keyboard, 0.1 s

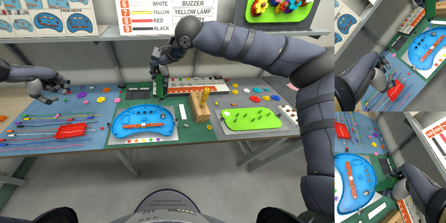R -30 284 419, 1 100 4, -73 -2 68, 35, tips 16 21 124, 20 71 125, 4 71 126, -12 71 122, -28 67 109. L -360 265 293, 0 100 0, -25 0 -97, 7, tips 17 -31 106, 18 -63 108, 7 -43 74, -10 -41 66, -22 -39 59. Base. Head 0 49. Camera 533, 0 75 66, 100 0 0

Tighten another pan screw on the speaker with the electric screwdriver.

R> a1 f1 i1 l1 x15
